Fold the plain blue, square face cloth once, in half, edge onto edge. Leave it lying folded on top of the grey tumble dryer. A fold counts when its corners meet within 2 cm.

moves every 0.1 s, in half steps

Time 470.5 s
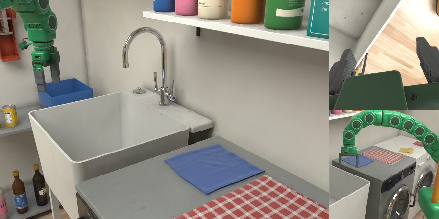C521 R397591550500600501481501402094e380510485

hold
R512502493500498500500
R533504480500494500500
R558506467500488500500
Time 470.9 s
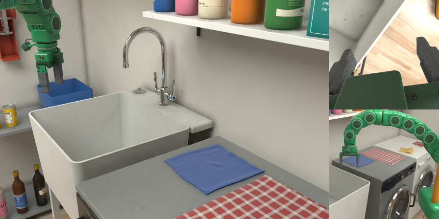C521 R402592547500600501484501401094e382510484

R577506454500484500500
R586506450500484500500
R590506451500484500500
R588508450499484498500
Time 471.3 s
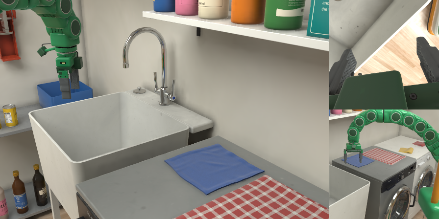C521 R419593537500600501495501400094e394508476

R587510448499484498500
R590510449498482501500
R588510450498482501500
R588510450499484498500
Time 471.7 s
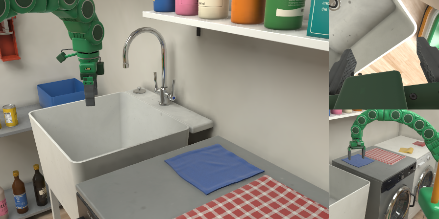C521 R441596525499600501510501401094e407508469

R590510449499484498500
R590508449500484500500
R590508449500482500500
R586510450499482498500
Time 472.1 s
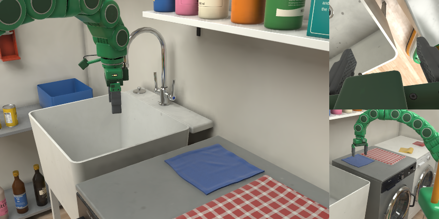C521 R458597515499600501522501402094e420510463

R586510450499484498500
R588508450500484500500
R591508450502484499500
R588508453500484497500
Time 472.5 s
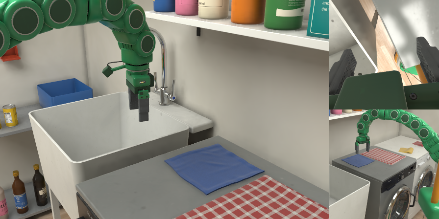C521 R480600502499600501535501406094e433514457

R590510451499482498500
R588512450499482498500e553536482
R590510449502484499500e550538482
R575508459500486497500e544532487
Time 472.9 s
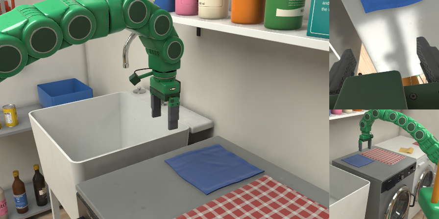C521 R500602491499600501547501412094e445522452

R560508469499490498500
R534506482499494498500
hold
R502498499
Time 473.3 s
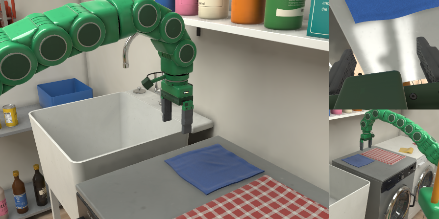C521 R506603487500600500551500414094e451526451

hold
R500498500500500500493
R506506511502500499500
R515518527502500496486
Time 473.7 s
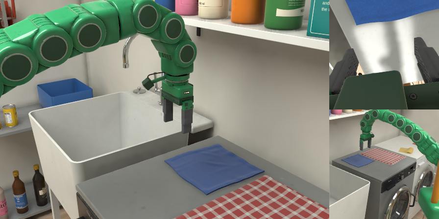C521 R507604489501600501551500414080e451526452

R523532543503500495500
R530546558505498493486
R535552564505498491500
R538552567507500489486
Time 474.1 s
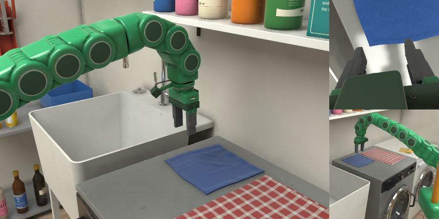C521 R515613502506600503551500414053e454539461

R535556567507500489500
R535558564508500488486e507582546
R532564557508500488500e504576536
R528576549507500489495
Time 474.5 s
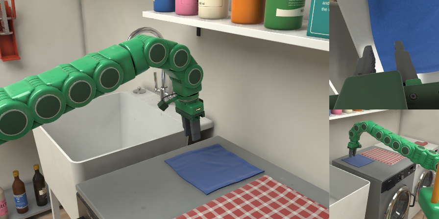C521 R521625514512599507551500414032e457557471

R521564537507500489500
R514548523
R507524512503500495500
hold
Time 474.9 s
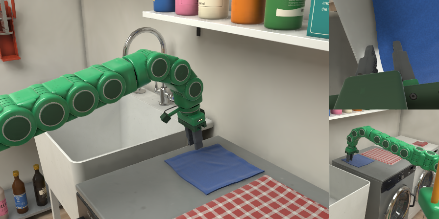C521 R524636519517598510551500414027e457566474

hold
hold
hold
R498504501
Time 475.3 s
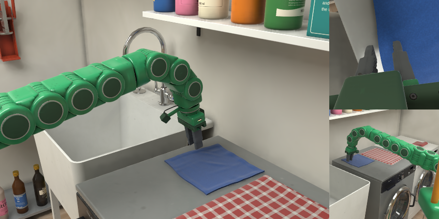C521 R524635519518598511551500414027e457565474

R497508505
R495508507
R497508505
R498508504
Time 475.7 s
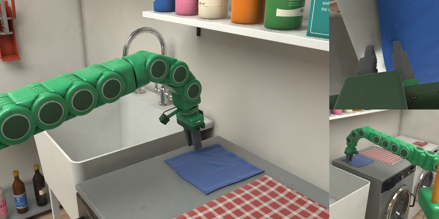C521 R524637521518598511551500414027e457566475

R498510501
R499510498
R499510498
R500510500
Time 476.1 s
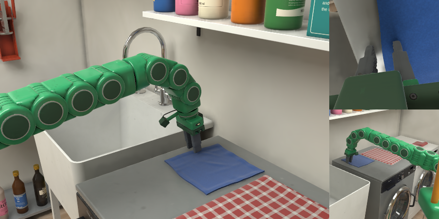C521 R524640521518598511551500414027e457567475

R500510500
R500510500
R500510500
R500498500
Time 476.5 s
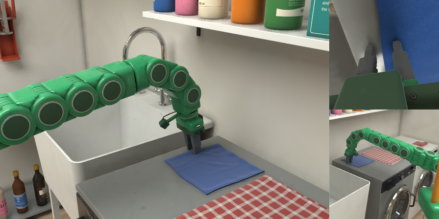C521 R524641521518598510551500414027e457568475

R500498500
hold
hold
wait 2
R502502499
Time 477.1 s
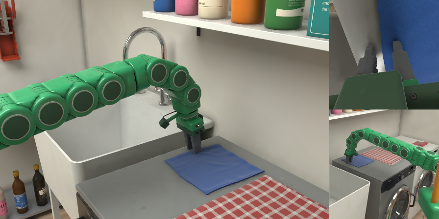C521 R524641521518598510551500414027e457567475

R502504496502500499491
R503504495
R503504495500500500484
R503504495
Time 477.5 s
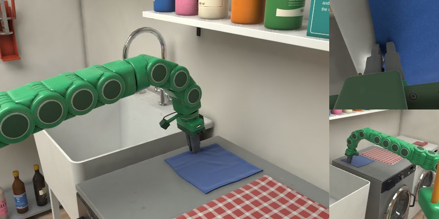C521 R524641520518598511551500414009e457566474

R503504495500500500495
R506504495
R506504495
R503504495
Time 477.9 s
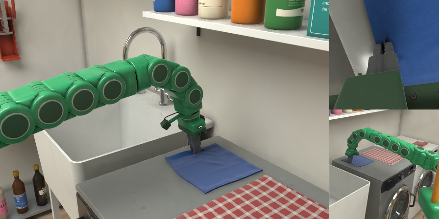C521 R525641518518598511551500414004e458566473

R502504496
R503504497500500500490
R502500499
R502488499
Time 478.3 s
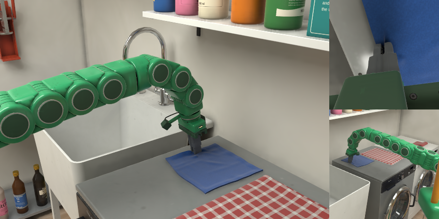C521 R525641518518598511551500414003e458566473

R502478499
R503482500
hold
hold
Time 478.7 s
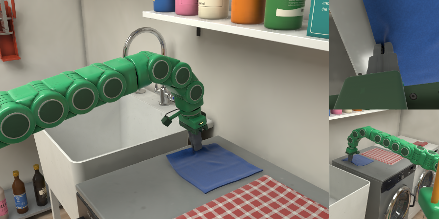C521 R526637518518598511551500414003e458565473

hold
hold
R505482491
R512466480
R517468470504500502500
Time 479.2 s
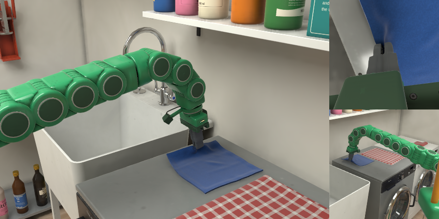C521 R527634516518598511551500414003e459562471

R522478461509500505500
R529484450516500510500
R531490446523500515500
R534496443524500516500
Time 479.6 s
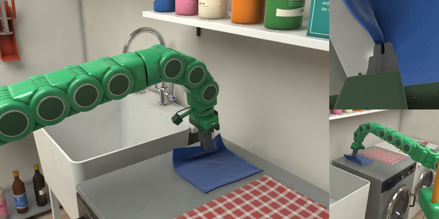C521 R533630505512597522551513415003e466558458

R535502439526500515500
R534506441526500515500
R535508439526500515500
R535512445526500515500
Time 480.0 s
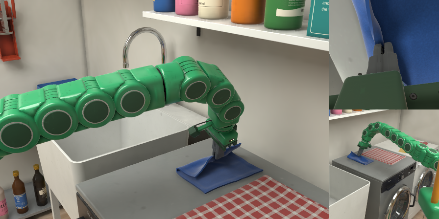C521 R540632492501592540548534419003e477563440

R533514446526500515500
R529516447526500515500
R528512453526500515500
R527516457526500515500
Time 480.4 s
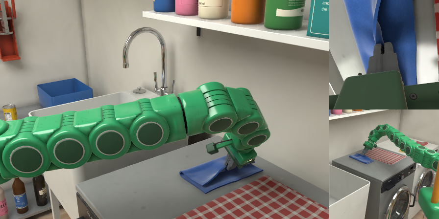C521 R547634480491583556543553427003e489576423

R522514466524500514500
R512508477516500510500
hold
hold
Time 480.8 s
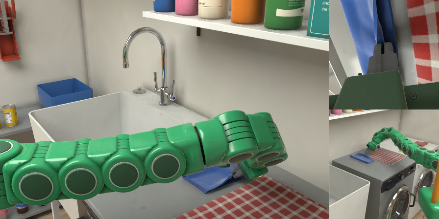C521 R550636475486575565539564434003e496585412

hold
hold
R500498500500500500514
R502498499500500500525e499486498
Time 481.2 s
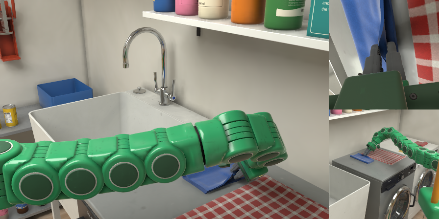C521 R551636476486575565539564434019e496585412

R502496496e501480494
R504492492497500500507e504482492
R509484482493500498500e508490485
R507472481487498497511e510500487
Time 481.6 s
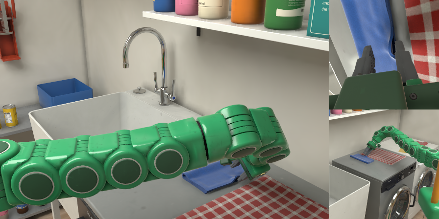C521 R551634474486576563540563433033e497582410

R499452480479498494500e500476503
R488440486474498493511e487434522
R482446494478498495500e479408522
R476466496483498496500e477416516
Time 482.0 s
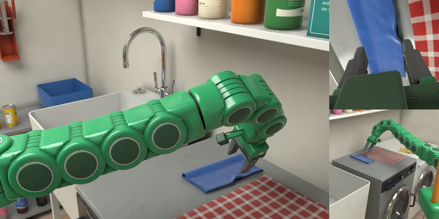C521 R550624471489586549543549424055e495569412

R476470499485498497500
R477472501485498497511
R467468504482498494500
R451464504476496494500e454418533
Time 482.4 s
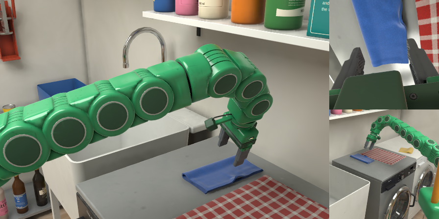C521 R544618471491592539545538420066e488554417

R442460502471496493511
R436462501469498494500
R432462502469498494511
R429464502468496493500
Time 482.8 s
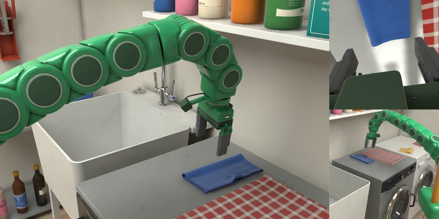C521 R528609472497599515549515414088e474536427

R436466501471496493505
R452474501476498496500
R467482501485498497500
R487492500
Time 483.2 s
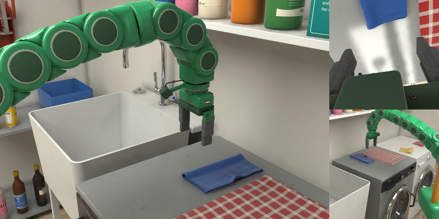C521 R518604472501600501551500414094e462527435

hold
R498500501498500501500
hold
R500500500
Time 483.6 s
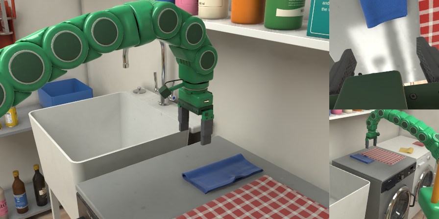C521 R518604472500600500551500414094e462527436

hold
hold
hold
hold
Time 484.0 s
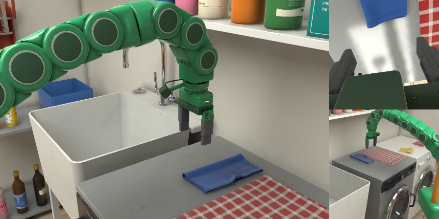C521 R518604472500600500551500414094e462527436

hold
hold
hold
hold
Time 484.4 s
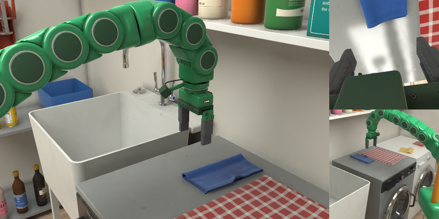C521 R518604472500600500551500414094e462527436

done
